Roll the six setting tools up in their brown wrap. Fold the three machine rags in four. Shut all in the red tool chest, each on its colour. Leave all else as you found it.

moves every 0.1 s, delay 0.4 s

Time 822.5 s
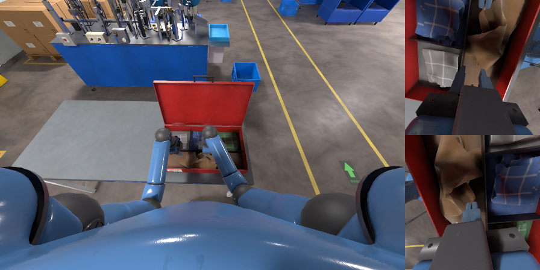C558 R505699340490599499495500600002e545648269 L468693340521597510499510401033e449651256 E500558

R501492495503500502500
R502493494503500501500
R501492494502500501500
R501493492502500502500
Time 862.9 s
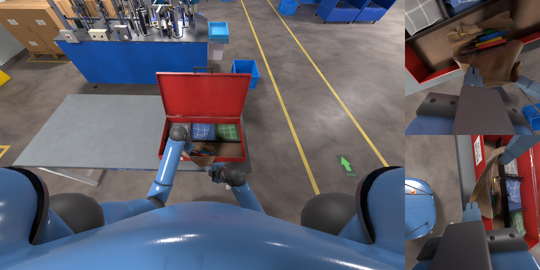C558 R509689312453576544496448585002e571645214 L480682334509599509584497445003e452651257 E500558

L488502493504507499500
L488504492503507499500
L488505492503507499500
L488504491504507499500
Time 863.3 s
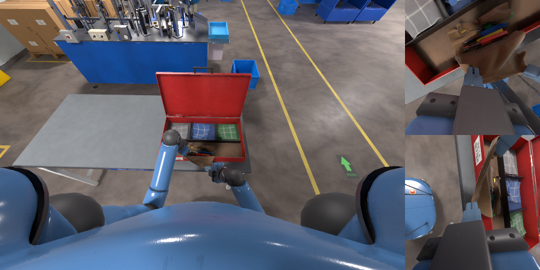C558 R508689312453576544496448585002e571645214 L475682331514598513577498437003e450652251 E500558

L488504491504506499500
L489505492503505500500
L491505494502505500500
L493503496
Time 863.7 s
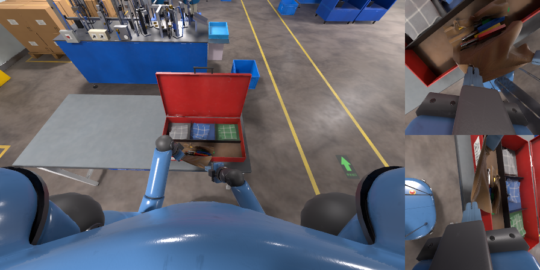C558 R508689312452576544496448585002e571645215 L471684328518597517570500429003e448652243 E500558

L495501498501502501500
hold
L496499500
hold
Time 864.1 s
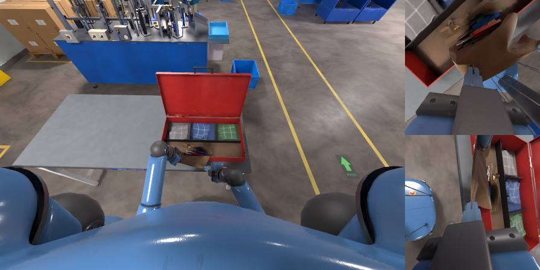C558 R508689313452576544496448585002e571645215 L468687325521596519565501424003e447652236 E500558

hold
R506502499499501497500 L497500499500501502500
R508505499 L498501499500502503500
R509507499499501496500 L499502499501504503500
R509509499499502495500 L499503499501505503500
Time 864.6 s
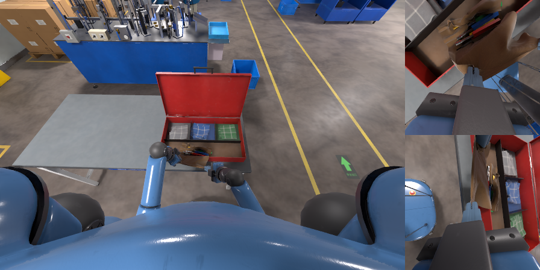C558 R507689313452576544496448585002e571645215 L467687324522596520564502423003e447652235 E500558

R508510499500502495500 L498504498502505503500
R508510499500502496500 L498505499502505503500
R508511499500502495500 L497506499502505503500
R507512499499502495500 L497507500502505502500
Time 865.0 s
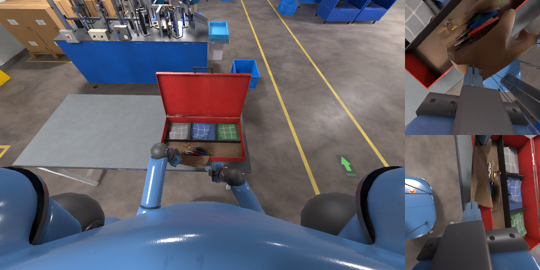C558 R509691313454577544496449586002e571646215 L468688324521596520561504421003e447652234 E500558

R506511499499502495500 L497508499502505502500
R506511499500502495500 L496508499502504503500
R507509499500502496500 L496506499501504503500
R506507499499502497500 L496504500501503502500
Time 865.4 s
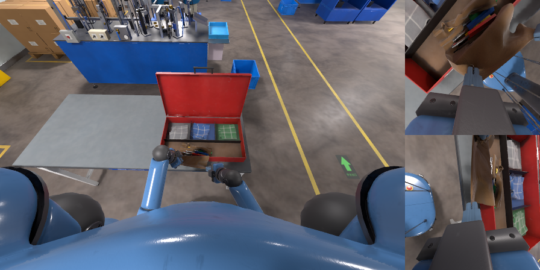C558 R510695314458579545495448586002e571646216 L469691323521595522556507417003e446651233 E500558

R506505498
R506503498 L495501500500501502500
hold
hold
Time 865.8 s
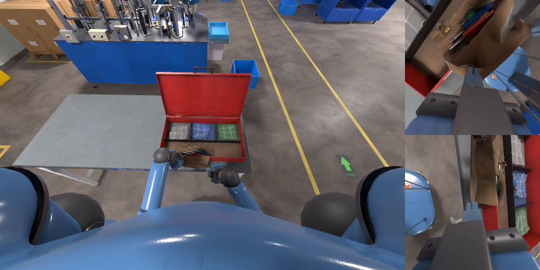C558 R510698314461580546496449586002e572646217 L470694323521595523551510415003e446651231 E500558

R500500500500500500500 L500500500500500500500
hold
hold
hold
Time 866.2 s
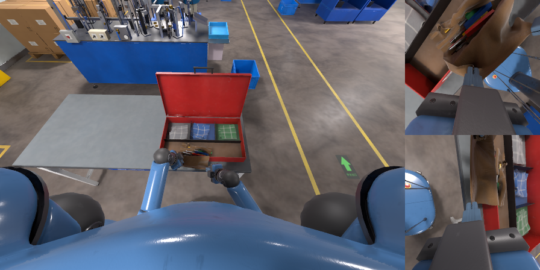C558 R510699314461580546496449586002e572646217 L470695323521595524551510414003e446651230 E500558

R500500500500500500500 L500500500500500500500
hold
hold
hold
R500500500500500500500 L500500500
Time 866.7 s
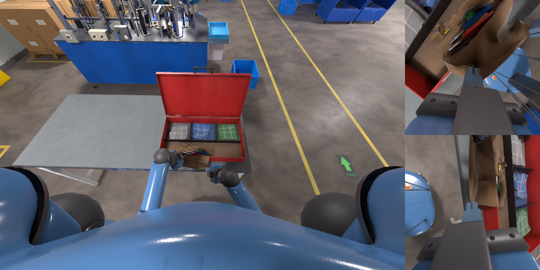C558 R509699314460580546496449586002e572646218 L470695323522595524551510415003e446651230 E500558

hold
hold
L499499500500500500500
hold
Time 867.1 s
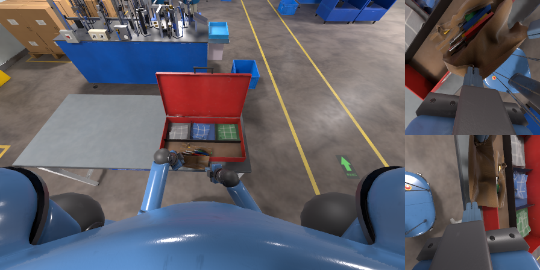C558 R509699314460579546496449586002e571646218 L471695323522594524551510415003e446651230 E500558

R501500499500500499522 L499500500500500500521
hold
hold
hold
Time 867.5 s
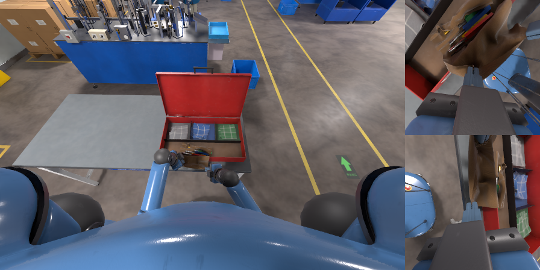C558 R508699314459579546497449586002e571647218 L471695323523594525552510415003e446651230 E500558

hold
R500499501
hold
hold
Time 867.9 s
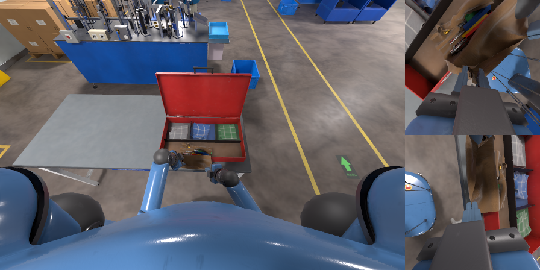C558 R509699314460580545496449586002e572646218 L471695323523594525552510415024e446651230 E500558

hold
hold
hold
R510494495499501497500 L493492497500503504504
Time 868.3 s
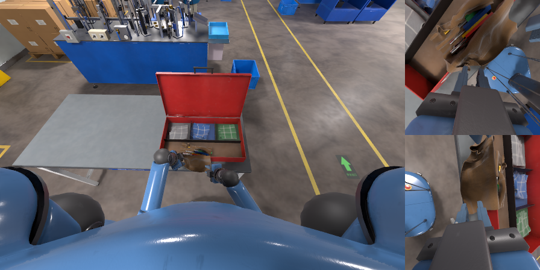C558 R509699314460580546496449586024e571647218 L471695323523594525551510415024e446651230 E500558

R519488490497501496500 L487484495500506505500
R520483490496500499500 L488480495501508503500
R517480494496500500503 L491479497502510501505
R515482499495500501500 L492483501501510501500
R515486504493499501494 L492488506500509501500
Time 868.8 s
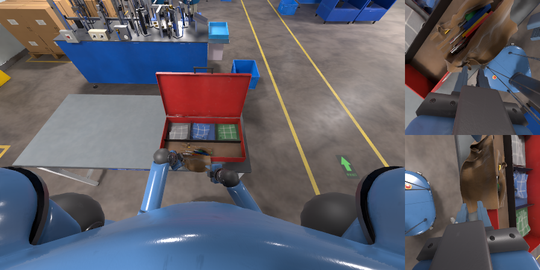C558 R511697313462581545496449586024e572646217 L470693322521595524550511414024e446651230 E500558

R515488513493499501493 L492491512500509501500
R515489520493500501500 L492492519500508501500
R514491525492500502493 L493493524500508501500
R514493527492499502493 L494495527499509501505
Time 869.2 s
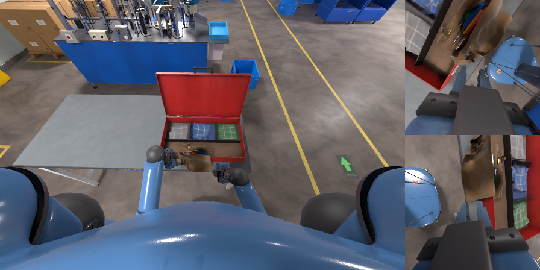C558 R518690311462584540495455589027e568645213 L465685322521595523537514408029e447651231 E500558

R513495528492499501493 L494496527499509500500
R512497527492499501500 L493498526500508500500
R510500524493500502500 L493501524500507500500
R509504522493500502495 L494503523499506500497
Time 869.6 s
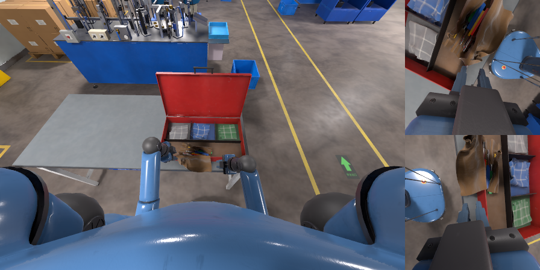C558 R525685319460586530496466594020e559649223 L462681329523595520524515404029e448652241 E500558

R509507522493500501500 L495506522499506500500
R509509524494500501500 L495509522499506500500
R507512522494500502500 L496511521499505500500
R506514520495500502500 L496510520499505499500
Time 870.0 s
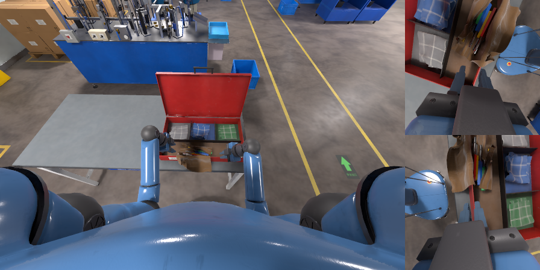C558 R530684330457588519495477597013e556652242 L458681340525595516511514402034e447651255 E500558

R505512516496500501497 L497508515499504499500
R503508511497500500500 L498507510499502500500
R501503505 L499504504500501501500
R500500501500500500500
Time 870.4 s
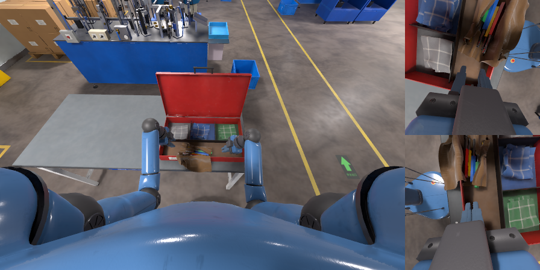C558 R534688340454588510495487599006e556651257 L456684350527596512502511401031e446649266 E500558

L500499499
hold
hold
R498504500498501500500
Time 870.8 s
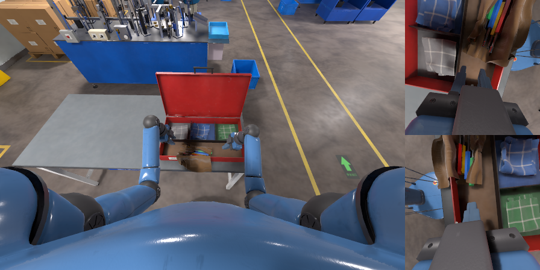C558 R535692346454588505495492600000e557650263 L455688355528596509498510400031e446648271 E500558

R495508501496501500507
R492512502495502499500
R491514502493502499508
R492516501492502499500
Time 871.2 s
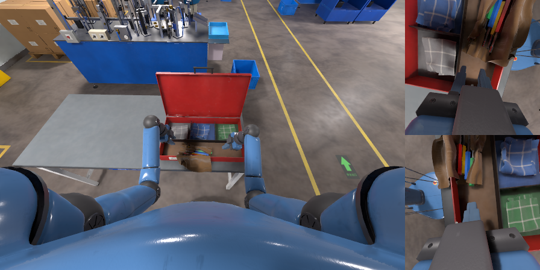C558 R535692346453588505495492600000e557650264 L455688355527596509498510401031e446648272 E500558

R493516501493502499509
R493516500493503499500
R493516500493503499500
R493516500493503498500
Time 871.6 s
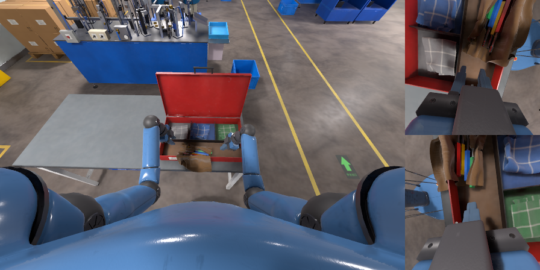C558 R532697346454589499498500600000e557649267 L455688355527596509498510401031e446648272 E500558

R495516500493503497500
R496515501493503497500
R497514501494502497500
R498510501496502498500
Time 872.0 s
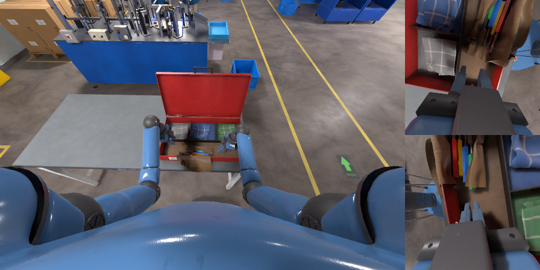C558 R529705347455589490502511599008e556648272 L455688355527596509498510401031e446648272 E500558

R499507500497502499500
R499503499498501499500
hold
hold
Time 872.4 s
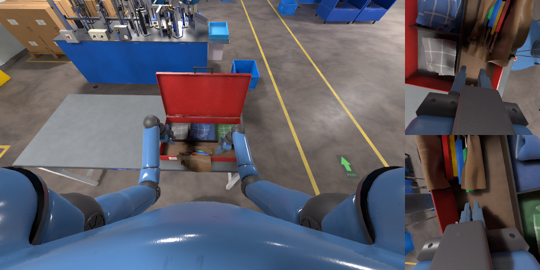C558 R527712347459590483506522597008e554646278 L455688355527596509498510401031e446648272 E500558

hold
hold
R499500500
R497500500
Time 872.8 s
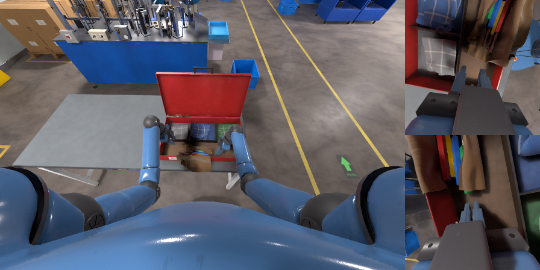C558 R526713347460589480508525596008e554645280 L455688355527596509498510401031e446648272 E500558

R496500501
R495499501
R495499501
R495500500
R494500500
